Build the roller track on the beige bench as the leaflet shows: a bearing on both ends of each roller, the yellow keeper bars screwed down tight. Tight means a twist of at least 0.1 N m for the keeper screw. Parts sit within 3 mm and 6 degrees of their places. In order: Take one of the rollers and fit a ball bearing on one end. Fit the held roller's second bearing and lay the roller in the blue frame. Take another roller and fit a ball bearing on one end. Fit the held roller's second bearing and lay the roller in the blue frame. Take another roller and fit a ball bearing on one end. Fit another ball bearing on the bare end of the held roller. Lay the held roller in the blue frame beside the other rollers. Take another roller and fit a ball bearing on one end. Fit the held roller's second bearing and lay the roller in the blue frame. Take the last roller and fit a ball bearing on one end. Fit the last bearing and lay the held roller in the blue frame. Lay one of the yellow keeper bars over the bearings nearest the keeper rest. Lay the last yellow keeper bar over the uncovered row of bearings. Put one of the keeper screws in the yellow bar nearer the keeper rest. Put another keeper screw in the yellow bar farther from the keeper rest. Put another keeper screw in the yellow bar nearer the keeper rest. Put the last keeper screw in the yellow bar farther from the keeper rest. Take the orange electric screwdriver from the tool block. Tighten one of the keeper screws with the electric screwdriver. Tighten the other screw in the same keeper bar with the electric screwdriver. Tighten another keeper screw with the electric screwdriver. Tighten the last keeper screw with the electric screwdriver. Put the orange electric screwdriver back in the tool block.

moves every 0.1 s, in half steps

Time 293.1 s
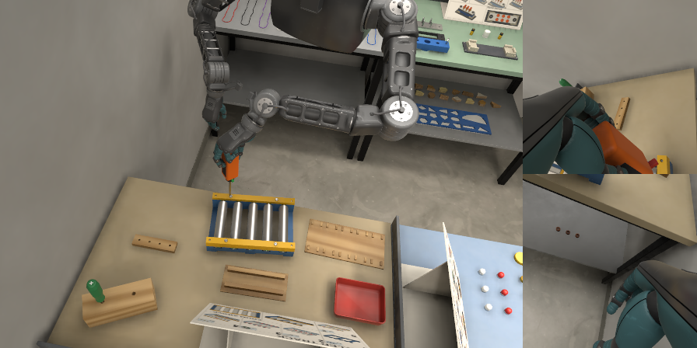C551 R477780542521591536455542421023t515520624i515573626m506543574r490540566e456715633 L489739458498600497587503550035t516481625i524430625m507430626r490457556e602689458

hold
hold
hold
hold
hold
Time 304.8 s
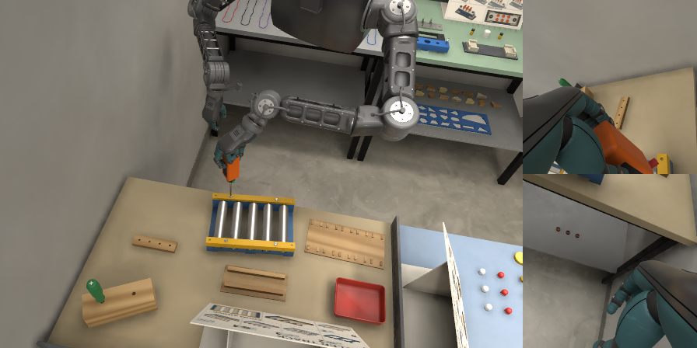C551 R477780542521591536455542421023t515520624i515573626m506543574r490540566e456715633 L490740458499600497587503549035t516481625i524430625m507430626r490457556e603689458

L503516502
hold
hold
Lt499461486i499519495
L503516502t496461486i499520494m499517493
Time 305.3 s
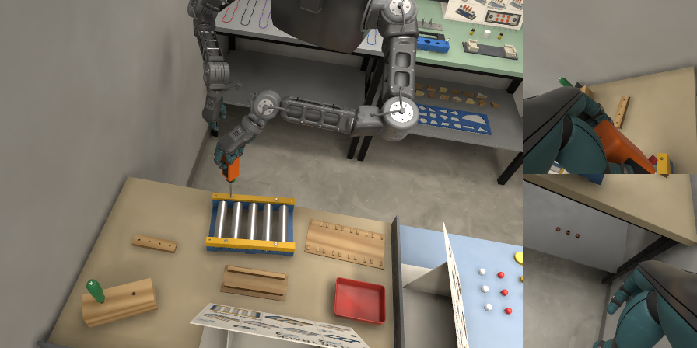C551 R477781542521591536455542421023t515520624i515573626m506543574r490540566e456715633 L490740457499600497587503550035t523481625i523429625m507433625r490457556e602690458

Lt492461486m499515494
hold
Lt485460486m499512495
hold
Lt482460486m500511496
Lt481460485
hold
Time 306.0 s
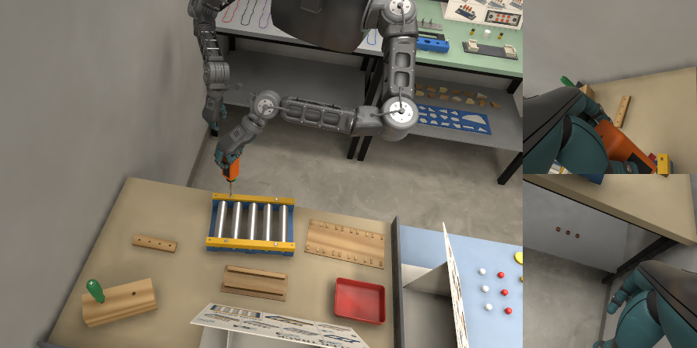C551 R477781543521591536455542421023t515520624i515573626m506543574r490540566e456715633 L490740457499600497586503552034t528481624i523429625m505435625r490457556e602690458

Lt480460485
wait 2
L503510502500496500500t480463487i501518495m501510496r500499500
L503506502500484500500t480470491i501515497m501506498
L504506501500474500500t481474493i501513497m501505498
L503504500500468497500t483478495i500511498m501505499
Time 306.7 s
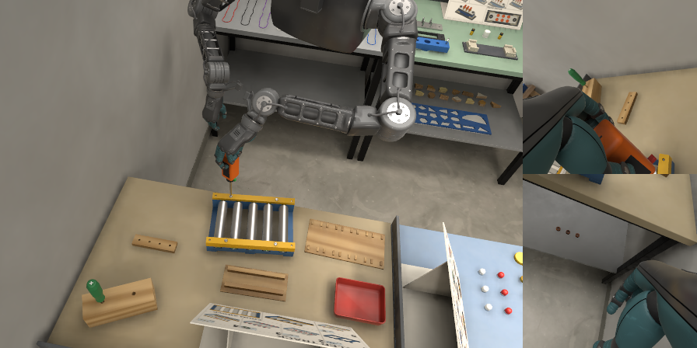C551 R477781543521591536455542421023t515520624i515573626m506543574r490540566e456715633 L490740458498600497578503562035t523481625i524428626m506432625r490457556e601691459

L504504498500466497500t486480495i500510498m501505498
L504504498498466499500t489482496m500505498
L504502498500470500500t491483496i500509498
L502500497500476500500t493485496i499508498
L501498498500482500500t496485497e486498502
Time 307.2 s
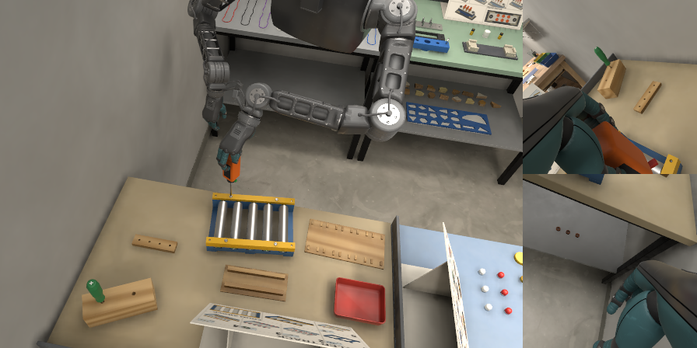C551 R477780543521591536455542421023t515520624i515573626m506543574r490540566e456715633 L491740457500600497558503582037t513481624i525429625m507429626r490456556e595694461

L501496498498486499500t498486497i499507499
L500492500500490500500t499486498i499506499
L500488500500494500500t500486498
Lt501486498
Lt502486498
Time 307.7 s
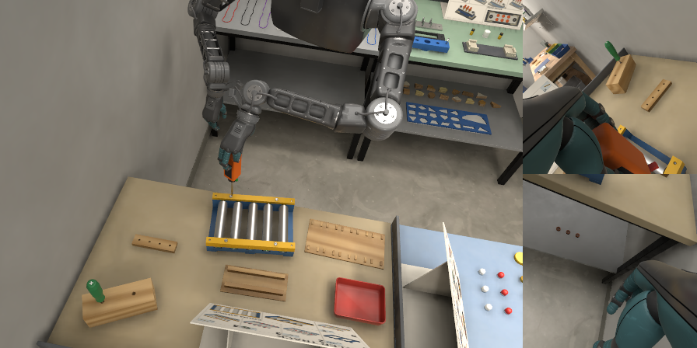C551 R477780543521591536455542421023t515520624i515573626m506543574r490540566e456715633 L491739457500600496551503586037t511482624i524430625m507429626r490456556e593694461

L500498500501500498500t503486498
Lt503486498
hold
L502488494t505476495i499510498m499512497r500501501
L507468483t506464489i498515496m499517494
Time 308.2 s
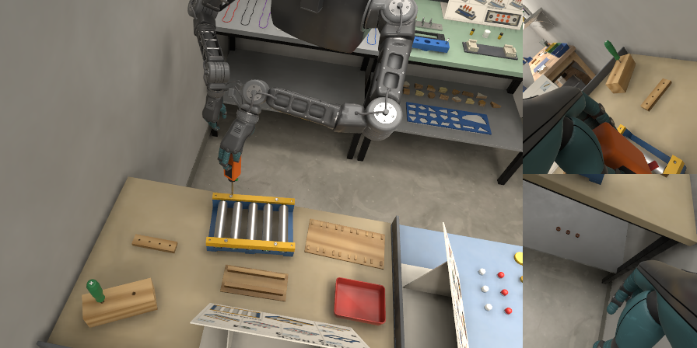C551 R477781543521591536455542421023t515520624i515573626m506543574r490540566e456715633 L491738457501600497551502586037t513482625i524430625m507429626r490457556e593693461

L519456457500502500500t507459486i498518495m499520493
L534462426500506500500i497519494m499520492
L547474401500510500500r500500499e564472480
L551480392500512500500e567470482
L551482389500512500500e564472487
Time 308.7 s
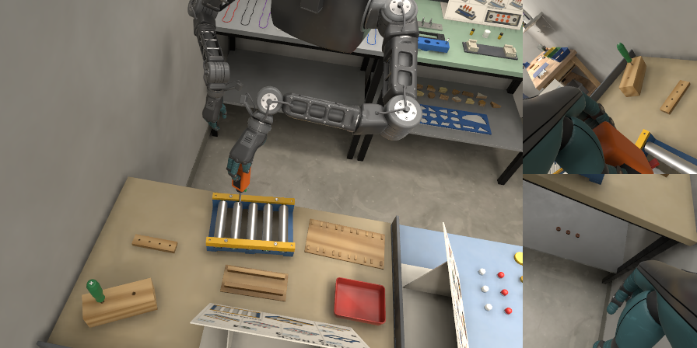C551 R477781543521591536455542421023t515520624i515573626m506543574r490540566e456715633 L498731441501600497555502584036t515480625i524430625m508430626r490457556e605687457

L551486389500514500500e557478492
L551486389499514502500e549478494
L553486390500516500500
L553486390500516500500
L551486389500514500500
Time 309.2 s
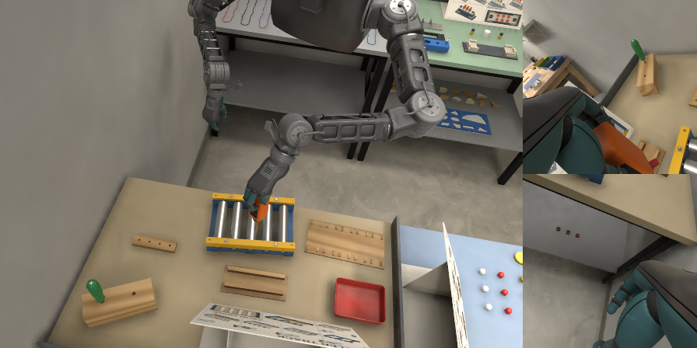C551 R477781543521591536455542421023t515520624i515573626m506543574r490540566e456715633 L513727410500600497566502575036t515480625i524430625m508430626r490457556e616682455

L551486389497514500500
L551484389497514500500
L551486392500514500500
L549486395500512500500
L544486406500510500500
